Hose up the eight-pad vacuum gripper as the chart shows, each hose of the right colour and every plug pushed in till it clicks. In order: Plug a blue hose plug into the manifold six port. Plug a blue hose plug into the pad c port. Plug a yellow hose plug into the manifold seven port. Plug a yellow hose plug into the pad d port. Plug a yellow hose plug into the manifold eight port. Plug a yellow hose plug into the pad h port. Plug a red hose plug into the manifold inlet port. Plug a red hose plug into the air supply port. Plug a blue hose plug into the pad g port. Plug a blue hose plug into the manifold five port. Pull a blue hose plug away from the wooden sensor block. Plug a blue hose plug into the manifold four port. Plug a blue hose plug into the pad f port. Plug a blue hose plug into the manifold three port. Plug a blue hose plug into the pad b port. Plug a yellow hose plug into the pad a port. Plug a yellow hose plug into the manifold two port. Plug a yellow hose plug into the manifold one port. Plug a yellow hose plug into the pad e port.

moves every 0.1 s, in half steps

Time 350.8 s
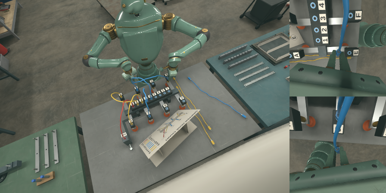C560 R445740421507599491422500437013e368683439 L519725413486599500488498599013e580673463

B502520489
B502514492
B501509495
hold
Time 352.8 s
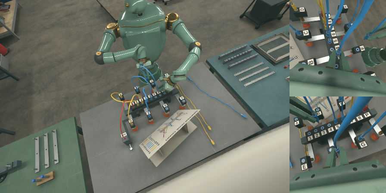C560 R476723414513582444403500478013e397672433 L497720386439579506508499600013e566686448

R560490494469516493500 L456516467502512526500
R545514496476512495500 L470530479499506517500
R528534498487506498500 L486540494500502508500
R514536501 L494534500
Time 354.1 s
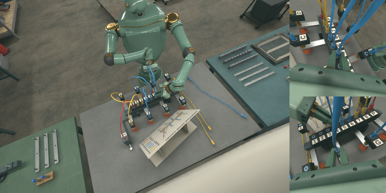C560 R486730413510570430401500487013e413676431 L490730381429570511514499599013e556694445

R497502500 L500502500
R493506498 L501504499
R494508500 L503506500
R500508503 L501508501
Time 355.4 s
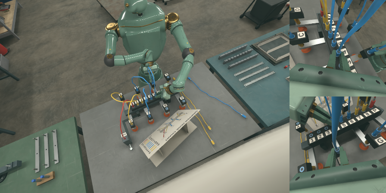C560 R486734413510569429401501486013e413679431 L491734381429569510514500599013e555696445

R497524503 L499524501
R497522503 L499522501
hold
R497508503 L500506500
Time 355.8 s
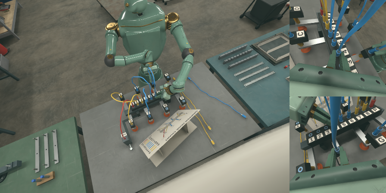C560 R486735413510568428401501486013e413680432 L491736381428569510514500599013e555697445

R496500501 L500500500
R496498501 L500498500
hold
hold
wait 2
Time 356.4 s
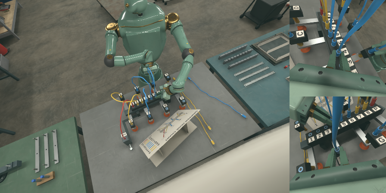C560 R486735413511570429401501486013e412680431 L491736381429570511514499599013e555697445

R497498503500502500517 L501498501499500499517
hold
hold
R500500500 L500500500
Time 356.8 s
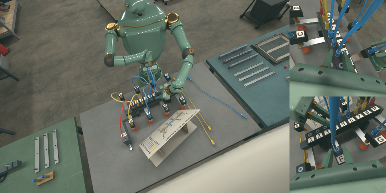C560 R485735413510570429401501487030e412680431 L491735381429570510514499599030e555696445

R495484515501500501500 L517484498
R487456545 L548454496499500499500e530468500
R470440560504502502500 L572438505498504491500
R448442556511506503500 L577446522497512481500
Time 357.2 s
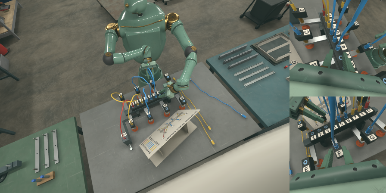C560 R482727420510571430401501487030e412673431 L500728381431572510515500599030e560691446

R426452541520510504500 L571460533497518473500
R415460526524512502500e427456512 L563468540496520469500
R410464523527514503500e413466517 L558474539493520469500
R408466524527516503500e408466524 L554478535491520470500
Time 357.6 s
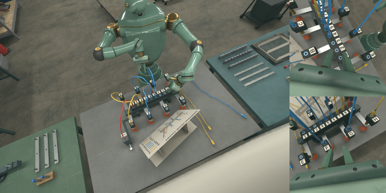C560 R465719427503582442400500495030e397662434 L514720389450585515528500596030e569683449

R411462524528518501500e411462533 L550480528491520470500
R415456523528520501500e413462539 L547484519490520468500e508484503
R428450522527520500500 L545488513490520468500e508470503
R444448522527522500500 L544488506489520470500
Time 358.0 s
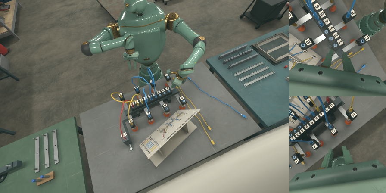C560 R447710432497591460400500508030e378655441 L524716393473595513541499591030e573677451

R454448523527524497500 L542488502487520471500
R458442525526524495500 L540492496486520472500
R462440527526524495500 L540492493484518474500
R465440527526524495500 L540492493483518472500
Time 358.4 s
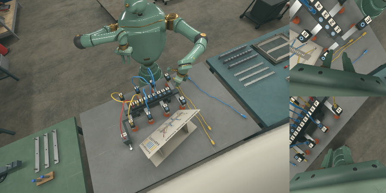C560 R439700437495597476403500523030e368646450 L532715393491599507553499585030e575673452

R475454520520520495500 L530494494485516478500
R488476511 L513496496
hold
hold
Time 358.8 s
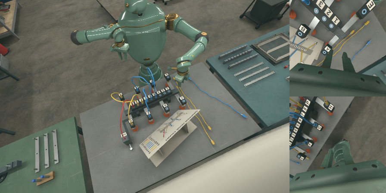C560 R434692440495599487406500533030e365643455 L537713392504600499560499580030e576672453

hold
B501501502
B502503508
L503500500 B504506517
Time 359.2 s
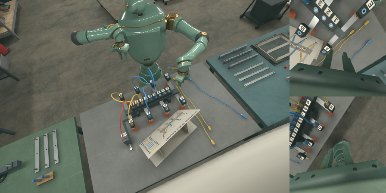C560 R435692439495599487405500532030e367643453 L538713392504600499559499581030e577672453

B506509527
L504500502500500500500 B508512536
L501500501 B510515545
B512517552
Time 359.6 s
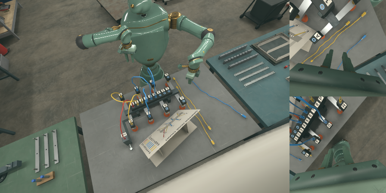C560 R450692433497599487403500522030e380643440 L558713397504600499550498587030e590672462

B513519560
B514522566
B516524571
B517526576
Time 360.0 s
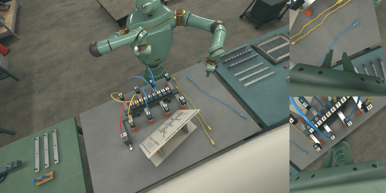C560 R479692426499599487400500503030e409643419 L592713411504600500532498595030e610672481

B517527578
B517527580
B517527581
B517528581
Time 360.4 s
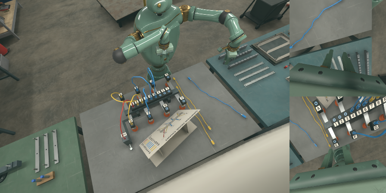C560 R511692425502599487402499482030e450643401 L624714434504600501511498599030e630672510

B517527580
B517526577
B516525573
B515523569
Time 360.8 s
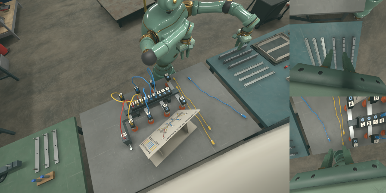C560 R551692433505599488410499457030e492643394 L658714471503600502485498599030e642672542

B514521563
B512519556
B511517549
B509514541
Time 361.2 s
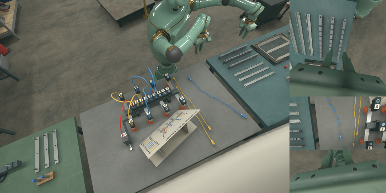C560 R575692444507599489419499442030e524643395 L674714500503600502468499595030e646672567

B507510533
B506507523
B504505514
hold
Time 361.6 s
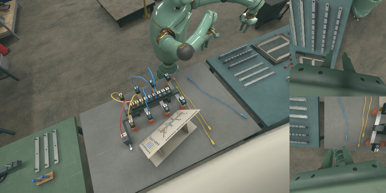C560 R585692450508599489423499436030e537643398 L679714513503600503461499592030e646672578

hold
hold
hold
hold
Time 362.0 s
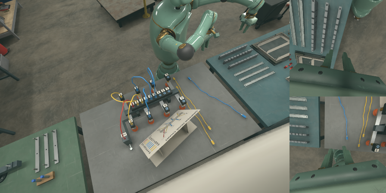C560 R585692450508599489423500436030e537643398 L679713513503600503461498592030e646672578

hold
hold
R486544502506500503500 L507498505500502497500
R474590502508502506500 L517500509503504494500
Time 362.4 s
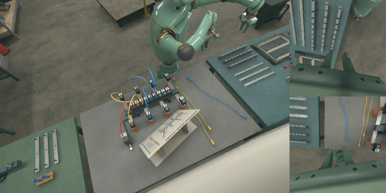C560 R584696450507599491423500436030e537645397 L679713514504600503462499592030e646672578

R470608500511502509500 L524500511505504493500
R472604499511502509500 L525498510502504493500
R472602496514502509500e484586474 L524498511502504493500e498502504
R472600490516502512500e471592475 L524498511502504493500e500504500
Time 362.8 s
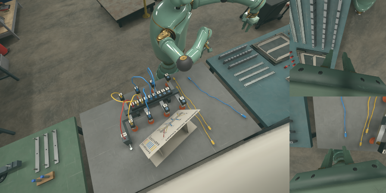C560 R579717450501600498423499437030e536662391 L684713516508600505464499593030e646673578

R478592479521504516500 L524498508503506492500
R487580471526504520500 L524500508505506493500
R496560466529504522500 L522500509503504494500
R500542462529504522500 L521500511502504493500
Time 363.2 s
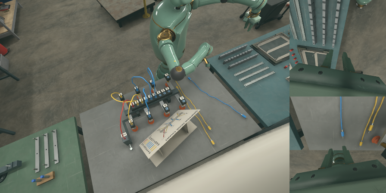C560 R575737444485597518421499439030e527677387 L690713518513599507468498595030e646673577

R505528461530504521500 L522498512500504492500
R506520459530504521500 L524498511502504493500
R508516458527504521500 L522498509502504493500
R509516459527504521500 L522498509502506493500
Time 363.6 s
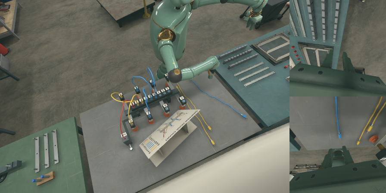C560 R576743435471587539419499441030e525681387 L695713520519598507471498596030e646674578

R506520462530504521500 L522496509503504492500
R503526465529504520500 L519496509502504493500
R498538477521504514500 L517496506502504493500
R495544494512502510500 L514498509
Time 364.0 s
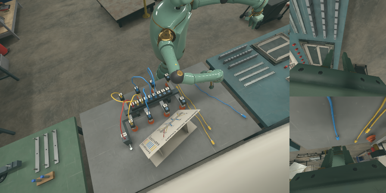C560 R577749428461572557417500444030e528686388 L699713522524597508474498597030e646675578

R491538505 L510498507500502497500
R493528510500500500500 L507498505500502497500
R495514507 L503498503
hold
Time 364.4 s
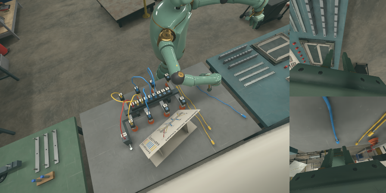C560 R575755430460570559417499444030e529690389 L701713523526596508475498597030e646675578

hold
R488518522
R474538543
R468548548
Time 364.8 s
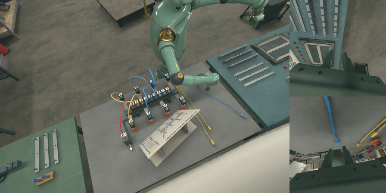C560 R573758433459570559417499444030e528692389 L701713523526596508475498597030e646675578

R471548543500502500500
R477540532
R485528519
R493518510
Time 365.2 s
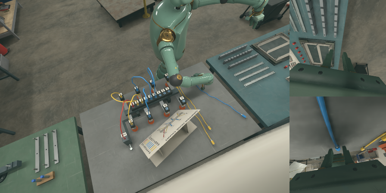C560 R568768441460570559417499444030e526696390 L701713523526596508475498597030e646675578

R496510504
R497504503
hold
hold
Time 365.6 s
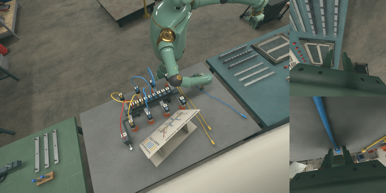C560 R567770442460570559417499444030e526697390 L701713523526596508475498597030e646675578

R499500501500500500470
hold
hold
R500500500
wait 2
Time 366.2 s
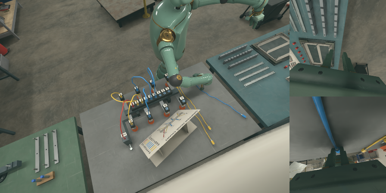C560 R567770442460570559417499444015e526697390 L701713523526596508475498597030e646675578

R513478529493502495500 L499506499502502496500
R526458558486504491500 L500510497503506492500
R531460575481506488500 L500512497502508490500
R529474582479508486500 L502512496500506489500
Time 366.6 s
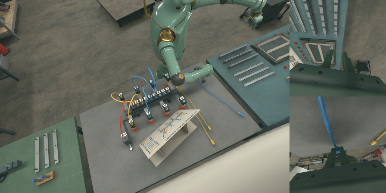C560 R573763454467579552415499447015e530695390 L701715522532594508479498598030e646677579

R527480583478508485500 L502510493502506487500
R527482583478510485500 L500510492503506489500
R527484586477510486500 L499510493502506490500
R529484588478508488500 L500510494502506490500
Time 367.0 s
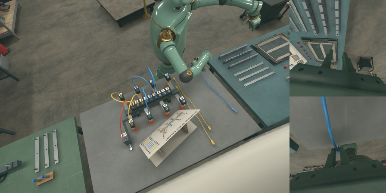C560 R579759472478590538412499453015e544694394 L701717520540591509483498599030e646679580

R525486572482506489500 L502508496500506492500
R518490549486504491500 L500506497500504494500
R507494526
L497500500
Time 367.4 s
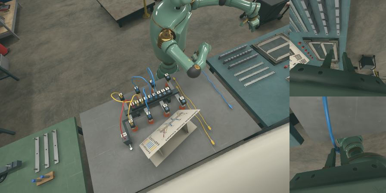C560 R582758481484594531411499455015e557692401 L701718520543590508485498599030e646681581

hold
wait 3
R500498500
hold
R501500501 B500501498
